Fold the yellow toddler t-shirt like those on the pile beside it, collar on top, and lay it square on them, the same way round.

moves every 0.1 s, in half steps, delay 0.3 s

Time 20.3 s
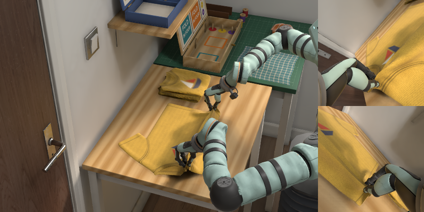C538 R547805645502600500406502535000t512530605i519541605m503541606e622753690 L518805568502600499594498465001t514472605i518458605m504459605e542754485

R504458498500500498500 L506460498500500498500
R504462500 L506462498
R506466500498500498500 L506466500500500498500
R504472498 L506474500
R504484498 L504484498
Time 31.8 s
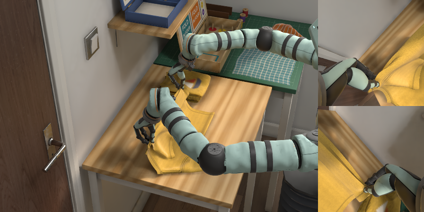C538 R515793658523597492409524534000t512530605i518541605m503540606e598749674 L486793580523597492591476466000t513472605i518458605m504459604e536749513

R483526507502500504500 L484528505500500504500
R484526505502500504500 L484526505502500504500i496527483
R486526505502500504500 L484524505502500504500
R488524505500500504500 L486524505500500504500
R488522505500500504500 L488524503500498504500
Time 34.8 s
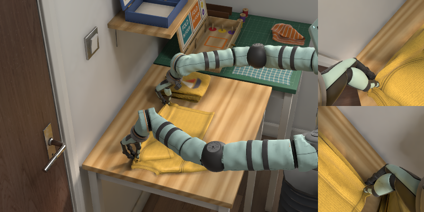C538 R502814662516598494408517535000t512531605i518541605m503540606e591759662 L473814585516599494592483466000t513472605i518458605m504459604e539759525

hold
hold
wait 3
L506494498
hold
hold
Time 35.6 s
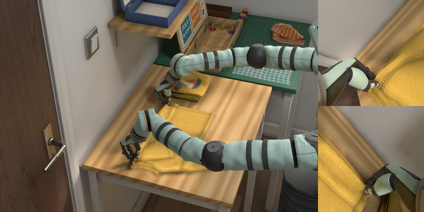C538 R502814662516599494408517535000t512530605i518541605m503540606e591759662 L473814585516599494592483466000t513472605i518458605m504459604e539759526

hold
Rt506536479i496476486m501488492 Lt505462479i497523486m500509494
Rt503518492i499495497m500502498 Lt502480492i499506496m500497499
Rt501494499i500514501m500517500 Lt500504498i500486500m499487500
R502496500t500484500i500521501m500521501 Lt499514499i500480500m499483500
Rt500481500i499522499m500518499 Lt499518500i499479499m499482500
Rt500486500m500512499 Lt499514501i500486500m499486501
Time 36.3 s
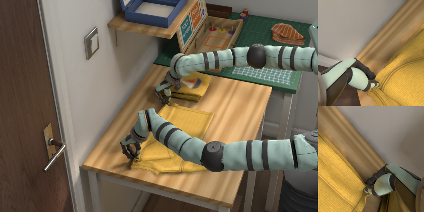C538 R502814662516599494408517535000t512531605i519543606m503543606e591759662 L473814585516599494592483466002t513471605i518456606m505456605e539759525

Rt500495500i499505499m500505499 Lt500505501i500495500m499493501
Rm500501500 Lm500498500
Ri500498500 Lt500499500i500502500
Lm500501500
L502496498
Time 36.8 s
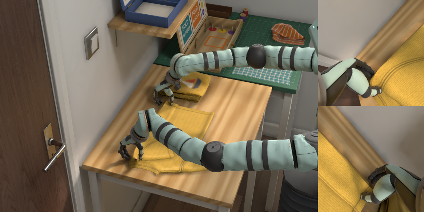C538 R502814662516599494408517535038t513514604i518565605m503564605e591759662 L473814585516599494592483466038t513486605i518435605m503436605e539759525

hold
R504494498 L502494500
R502494498
hold
hold
R502494500 L502494500
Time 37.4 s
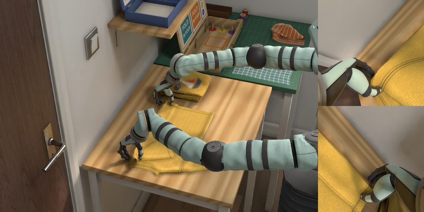C538 R501814662516599494408517535036t513515605i518564605m503563605e590759661 L472814585516599494592483466036t513485605i518436605m503436605e539759526

hold
R504490500 L504490498
R506480500500500502500 L506480496500500502500
R508470497500500504500 L506470498500500504500
R508464495500500504500 L506464498500500504500
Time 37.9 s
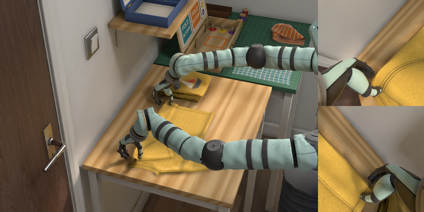C538 R501813663516599494408517535036t513515605i518564605m503563605e590758661 L472813585516599494592483466036t513485605i518436605m503436605e539758526

R508460497502500504500 L506462498502502504500
R506460498502498506500 L508462497502502504500
R506464500500498506500 L506464496502500504500
R506468498500500504500 L506468498502500504500
R506478498 L506476498500500504500
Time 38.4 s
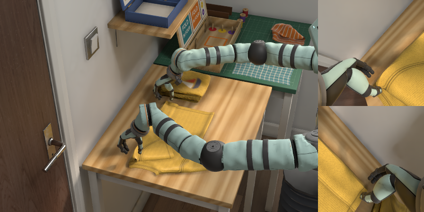C538 R502805662513599496407513535036t513515605i518564605m503563605e593755666 L473805585513599495593486465036t513485605i518437605m503436605e538755521

R504488498
hold
hold
R514496495500500502500t500503500i500498500m500497500 L518492499t500497500i500503500m500503500
R525494492t500505500i500496500m500495500 L534490495t500495500i500505500m500505500
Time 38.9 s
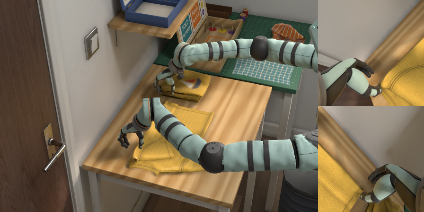C538 R502800662510599496407511535036t513515605i518564605m503563605e594754668 L473800584510599496593489465036t513485605i518437605m503436605e537754519

R531492491500500502500t500505500i500496500 L546488494502500502500t500495500i500505500m500505500
R533492489500500502500t500505500i500496500m500496500 L552488494i500502500m500501500
R537496485500500502500t500501500i500501500m501500500 L556490495500500502500t501485497i500509498m500505499e500494470
R539496485500500502500t501510498i500494499m500497499 L558494495t500497500i500502500m500501500
R543494486500500502500t500502500i500499500m500499500e524496524 L562494495502500500500t501489497i500508498m500505499
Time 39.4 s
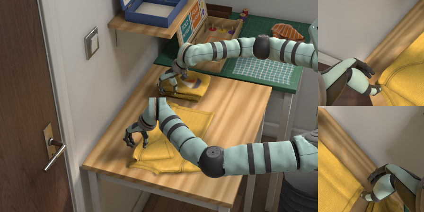C538 R508799660508600497407509535027t513519605i518559605m503559605e599755673 L482798584508600497593491465027t513481605i518441605m503441605e537754511

R545496484500500502500t500507499i500496500m500498500e524494524 L566494495502500500500t500506501i500497501m500499500
R545496482500500502500t501514496i499491498m500495499 L570494494500500502500
R545496484502500502500t500498500i500500501m500500501 L570496494500500502500i500495501
R545496484502500502500i500502501 L570496494
R547498482500500502500t499490502m500502501 L572498494500500500500
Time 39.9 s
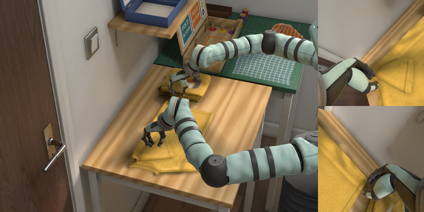C538 R518799656506600497406506535018t513526604i518556605m504557605e607754681 L497797583506600498593493465016t513474604i518446605m503444605e537753502

R547502482500500502500m500501500 L572502496500500502500
R545504484500500502500 L570506496500500502500
R543508484 L568510496502500502500
R541510485500500502500 L566514495
R539512485 L562516495500500500500
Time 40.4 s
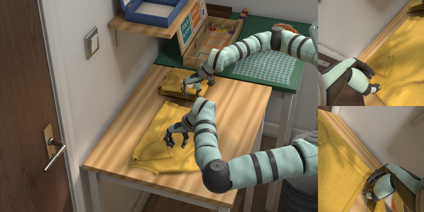C538 R531800652502600499406503535021t513522604i518556606m504557605e614754686 L517798581503600499594497465024t513479605i518442605m503442605e538753498

R537514485500500502500 L558516497500500502500
R533514487 L552516498
R531512489502500500500 L548514496
R527510490 L542514497500500502500
R523508490500498502500 L536512497
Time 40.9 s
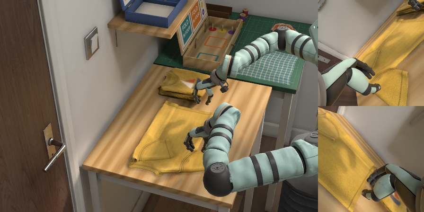C538 R540804648500600499406501535022t513522604i518556606m504557605e620756689 L532802580501600500594499465024t513479605i518442605m503442605e539756499

R513504493 L522506498
R506500498500500500500
hold
hold
hold
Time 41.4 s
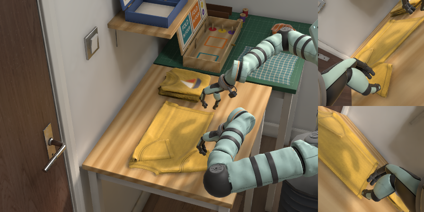C538 R546806646499600500406499535022t513522604i518556606m504557605e622757690 L541806580500600500594500465024t513479605i518442605m503442605e539758500

hold
R500496498
L500498500
hold
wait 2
R500504500 L500504498
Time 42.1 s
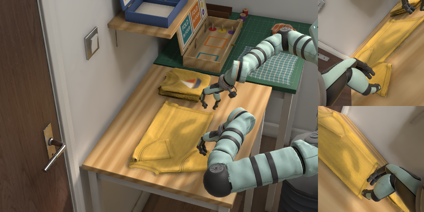C538 R545806646500600500406500535022t513522604i518556606m504557605e622757690 L540806580500600500594500465024t513479605i518442605m503442605e539759500

R500512500 L500512500
R500518500 L500518500
R498520500 L498520500
R498520500 L498522500
R500520500 L498522500
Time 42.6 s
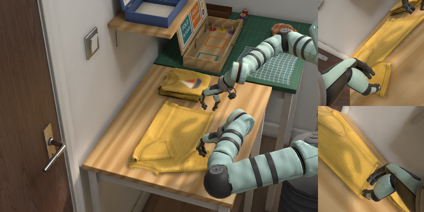C538 R545809646500600500406500535022t513522604i518556606m504557605e622759689 L540809580500600500594500465024t513479605i518442605m503442605e539761500

R500516500500502500500 L498518500
R500512500 L498514498
R500506500 L500506498
hold
R502498498
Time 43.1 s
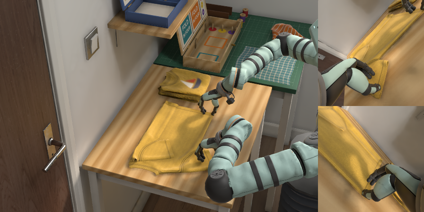C538 R544815647500600500406500535022t513522604i518556606m504557605e622762689 L539815580500600500594500465024t513479605i518442605m503442605e540765500

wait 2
R502498498 L502498500
R502502498 L502500500
R502504500
R502504500 L502500498
hold
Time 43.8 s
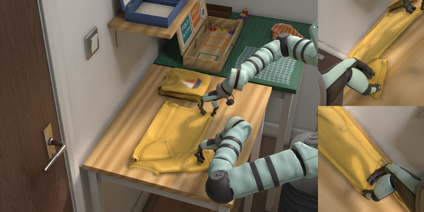C538 R544816647500600500406500535022t513522604i518556606m504557605e622763688 L539816580500600500594500465024t513479605i518442605m503442605e541765500

L500500500
L500502500
Lt499500500
R502504500 Lm500500501
Ri500501500
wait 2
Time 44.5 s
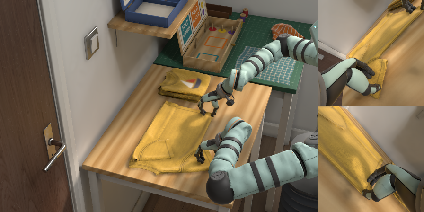C538 R544816647499600500406499535022t513522604i518556605m504556605e622763688 L539816580500600500594500465024t513479604i518443605m504443605e541765500

Ri501501500m500501501 Lm501499500
Lt500499500
Ri501502500
Rt500500501
Li500499501
Ri500501501m499502501
Rt500503500i499499501m500498501 Lt500497500i500502500m499502500
Rt500506499i499496500m500495500 Lt500495500i500506500m499504500
Rt500507500i500495500 Lt500495500m500505500
Ri500494500m500495500 Lt500495500i500506500m500505500
Rt500505500i500495500m500495500 Lt500495500i500507500m500505500
Rt500506500i500494500m500495500 Lt500495500i500507500m500505500
Rt500506500i500494500m500495500 Lt500495500i500507499m500505500
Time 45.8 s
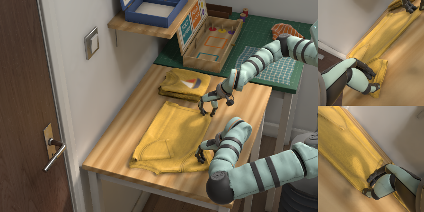C538 R544816647499600500406499535012t513528605i518553606m503552605e622763688 L539816580500600500594500465015t513475605i518448606m504447605e541765500

Rt500506500i500494500m500495500 Lt500495500i500508499m500505500
Rt500507499i500493499m500495500 Lt500494500i500507499m500505500
R502502500t500508499i500493499m500495500 Lt500494500i500506499m500505500
R502504500t500506499i500493499m500496500 Lt500493499i500506498m500505500
Rt500504498i500493498m500499499 L502500500t500497499m500505500
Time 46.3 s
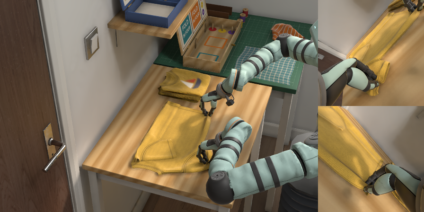C538 R544816647499600500406499535001t512533606i518546606m503546605e622763688 L539816580500600500594500465003t513470605i518456606m503453605e541765500

Rt502521493i498487495m501492497 Li499503499m500506500
R504504500t504535484i497479490m501488494 Lt501481493i498511495m500504497
Rt506546473i496472483m501484491 Lt504467484i497520490m501508494
Lt506458474i496527483m501511491
R502504500m500484491 L500500498
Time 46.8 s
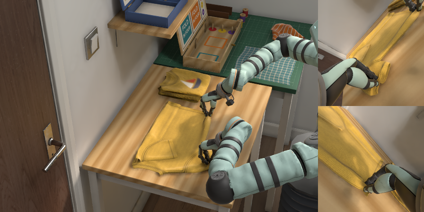C538 R544816647499600500406500535000t512532606i517543606m504544606e622763688 L539816580500600500594500465000t512469605i518458605m503460606e541765500

Lt507463476
R502502500 Li496525484
L502500500
Rt506544473
R502504500 L502502500
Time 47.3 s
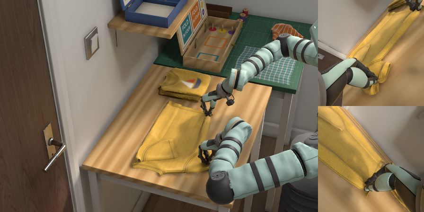C538 R544816647500600500406500535000t513534606i518543606m503542606e622763688 L539816580500600500594500465000t511462604i518459605m504460604e541765500

hold
Lm500511494
hold
R502502500 Lt507469479
hold
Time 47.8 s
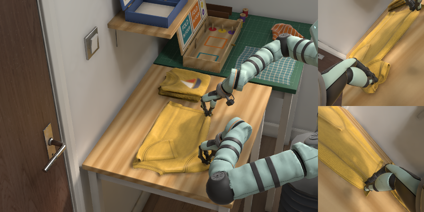C538 R544816647500600500406500535000t513535606i518544606m503541605e622763688 L539816580500600500594500465000t511458602i518464603m504460604e541765500

hold
hold
hold
hold
hold
hold
hold
hold
Rt506544473
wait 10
R502500500500500496500 L500492500500500498500
R500496500500500494500 L500482500500500496500
R500492500498500494500 L498476500498500496500
R500490500498500494500 L496472502498500496500
R500488500498500494500 L494470502500500496500
R498486500497500492500 L490470503498500494500
R496484502497500492500 L488468503498500494500
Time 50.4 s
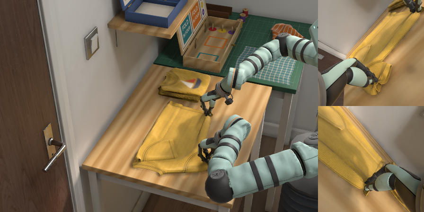C538 R544815647504600498407504535000t513535606i518544606m503539604e621762688 L538813581503600499594497465000t511458602i518464603m504460604e540762500

R494486500497500492500 L484468505498500494500t505478488i498512493m500508496
R494486500497500492500 L481470508498500494500
R494486502497500492500 L479468508498500494500i498512493
R492486505497500490500 L475468508500500494500t504479487m499507496
R490486503497500490500 L471470510500500494500t502484491i499509496m498505498
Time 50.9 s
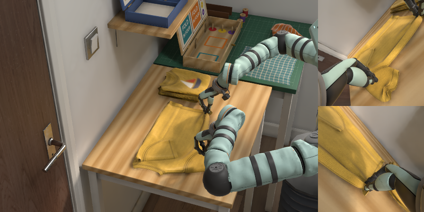C538 R543812647511599496407512535000t513536606i519545606m503539604e618759688 L535805582508600497593491465000t511458603i518463603m505460604e538756502

R490488503497500492500 L469474511498500494500t501490494i500505498m499503499
R490488503497500492500 L467476513498500494500t501497498i502501500m500500501
R488488503497500490500 L463478513498500494500t501503500i503497501m500498501
R488490505497500490500 L461480513498500494500t499504500i501496501
R488490505495500490500 L459484513498500494500t499503500i501497501m500498501
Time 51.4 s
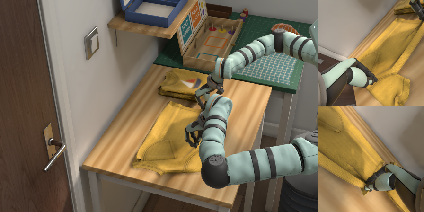C538 R540809648520598493409522534000t513536605i519545606m503538604e615756686 L526797585515599495593484465000t511458602i519462604m502459605e537751504

R488492503495500490500 L457488516498500494500t499501500i501498501m500499501
R488494503497500490500 L457490516498500494500t499500500
R486494505497500490500 L459494515500500494500
R488496505497500490500 L461500513500500494500
R488498503497500492500 L461504513498500494500
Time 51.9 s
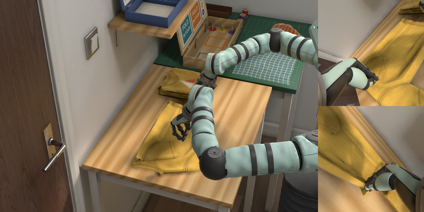C538 R537807650530595489411532533000t513536605i519545606m503538604e610755683 L514794590522597492591477466000t511460602i520461605m502459605e536750511

R488498503497500492500 L463506513498500494500
R490500503497500490500 L465510513498500496500
R492502503497500490500t506542474 L467514511498500496500
R492502503497500492500 L471516510500500494500
R492502503497500492500 L475518508500500496500
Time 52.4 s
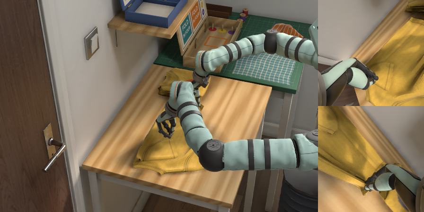C538 R533807651538592486414540532000t513537605i519545606m503538604e605754680 L504795594528595489589470466000t511460602i520460605m502459605e537751520

R494504500497500492500 L479520508498500496500
R496506500497500492500 L480522506498500496500
R496506500497500492500 L484522505498500496500
R496506502497500492500 L488520505498500496500i501499501
R498504500498500494500 L492520503500500496500
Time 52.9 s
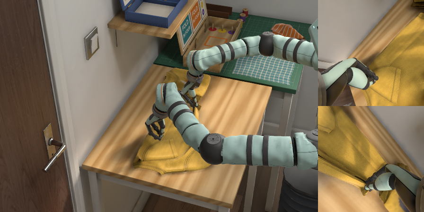C538 R531809652545588483418548531000t513537605i519545606m503538604e601755676 L496801596534593487587464467000t511460602i520460605m502459605e539753529

R500504500498500494500 L494520500500500496500t498501500
R500504500498500494500 L496520500498500496500
R500504498500500494500 L500520500
R502504500500500494500 L502516498500500498500
R502502498 L502508496
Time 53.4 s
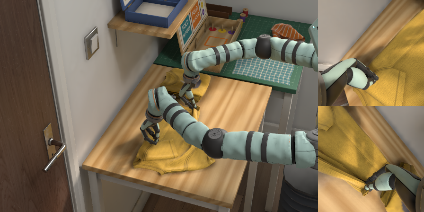C538 R530811652551584481422555529000t513537605i519545606m503538604e598756672 L493808598538591486585459468000t511460602i520461605m502459605e541755537

L504500498
hold
hold
hold
hold
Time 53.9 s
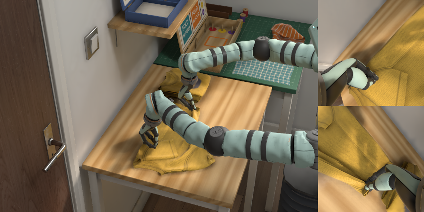C538 R530813652554582480424558529000t513537605i519545606m503538604e597756671 L492811598540591485585458468000t511460602i520461605m502459605e542756539

hold
hold
hold
hold
hold
hold
hold
hold
hold
hold
Lm499499501
hold
hold
hold
Lt499501500
Lm500499500
hold
hold
Lm501500500
hold
hold
hold
Lt499501500
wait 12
Li500499500m500501500
hold
hold
hold
Li501497501
hold
hold
hold
hold
hold
hold
hold
hold
Li501498501
hold
hold
hold
hold
hold
hold
hold
Lm501501499
hold
hold
hold
hold
hold
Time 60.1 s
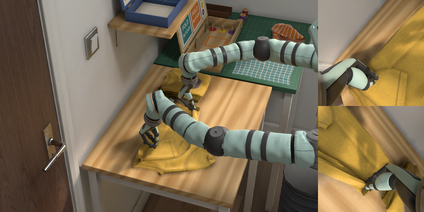C538 R530813652554582480424558529000t513538605i519546607m503539604e597756671 L492811598540591485585458468000t511461601i520460605m503458606e542756539

hold
hold
hold
hold
Li499500500
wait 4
Lm500501500
hold
Rt506540475i495470483 Li501500500m499500500
Rt505535480i496473486m501492495 L508488495500500502500t498504500i501498501m500498500
Rt504532484i496476488m501493496 L513476493500500504500t498512501i501491502m499490501
Rt503529486i496477489m501494496 L517466493502498506500t498520501i500482502m499486501
Rt503527487i496479490m500494496 L519462492503498508500t500519502i501481502m500486500
Rt502526488i496480491 L523466492503500508500i500486500m501489499
Rt502525489m500494496 L527474492503500508500t502505501i499494499
